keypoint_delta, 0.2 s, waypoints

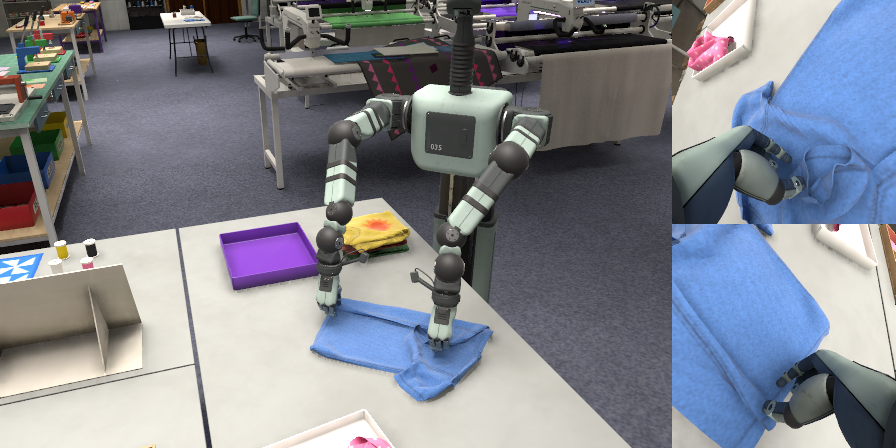R -21 867 1277, 17 88 44, -31 47 -83, 12, tips 12 22 105, 13 56 105, 5 37 62, -8 34 55. L 224 869 1126, 14 92 37, 31 -39 87, 12, tips 12 -22 104, 13 -57 105, 6 -36 62, -8 -34 55. Base. Camera 893, -1 44 90, 100 3 0

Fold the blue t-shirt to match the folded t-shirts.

R498499493499504497494506486t501496500i500504500m500500500r500501499 L492499490501498502498502493t500504500i500496500m500500500r500500500 B500501500
